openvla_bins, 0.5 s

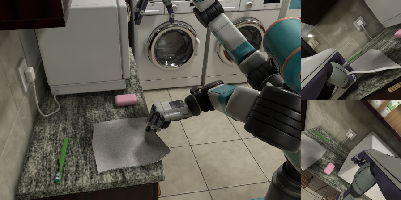R 14 -263 912, 0 83 56, -99 9 -13, 93, tips 15 -10 122, 21 103 119, 4 105 123, -13 105 119, -28 101 98. L 1 91 847, -51 77 39, 84 33 44, 0, tips 16 -40 123, 17 -55 121, 7 -35 83, -9 -30 74, -17 -31 66. Camera 592, 0 -83 -56

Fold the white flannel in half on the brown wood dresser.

128 128 128 128 128 128 255 128 128 128 128 128 128 128 128 128 128 128 128 128 128 128 122 125 125 134 143 107 0 128 128 128 128 128 128 128 128 126 128 129 124 128 129 125
